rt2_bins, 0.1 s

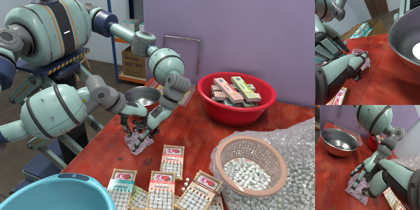R 511 -200 67, 0 0 -100, 63 78 0, 11, tips 15 28 125, 16 64 125, 6 43 74, -10 40 66. L 552 -129 -5, 9 8 -99, 61 78 12, 0, tips 56 -103 75, 27 -145 95, 6 -40 64, -17 -146 96. Camera 816 -736 575, -32 77 -55, 92 39 0

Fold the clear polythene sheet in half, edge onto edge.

0 127 128 131 128 128 128 223 128 128 128 128 128 128 128 128 128 128 128 128 128 128 128 128 128 128 254 128 128 128 128 128 128 128 128 128 128 128 128
